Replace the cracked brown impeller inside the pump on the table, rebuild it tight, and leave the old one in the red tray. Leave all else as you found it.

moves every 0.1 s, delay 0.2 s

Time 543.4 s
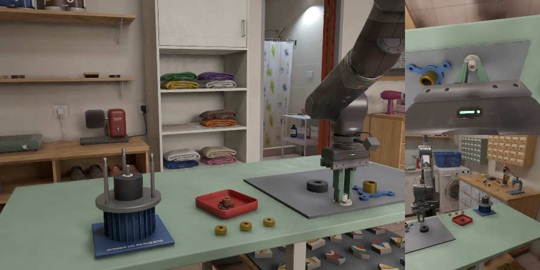C509 R588575456500600500406500466020e580463380

hold
R500494499
R500488499
R500480499
R498474498
R491469496
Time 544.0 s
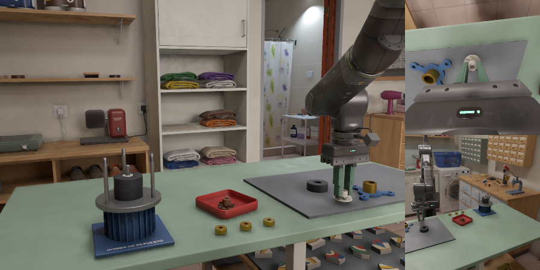C509 R588571455500600500406500466020e580462379

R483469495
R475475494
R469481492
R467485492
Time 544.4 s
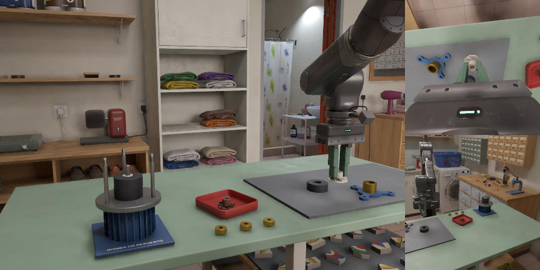C509 R583558454500600500406500466020e579457373

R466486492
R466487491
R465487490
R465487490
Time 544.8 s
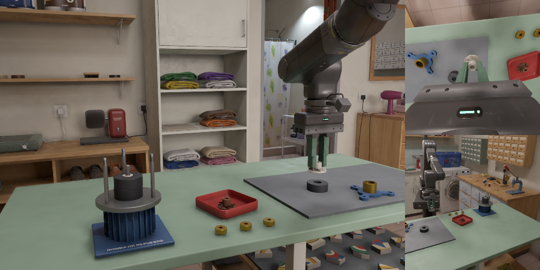C509 R568552451500600500406500466020e573453368

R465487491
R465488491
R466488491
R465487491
